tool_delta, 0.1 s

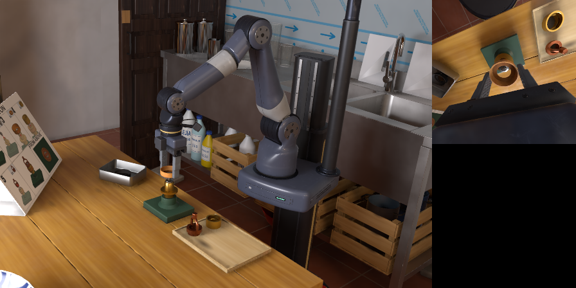R -105 644 1402, 0 100 0, 61 0 -79, 58. Camera 786, 2 36 93, 100 -6 0

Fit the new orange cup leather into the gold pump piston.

R499500503500500500494
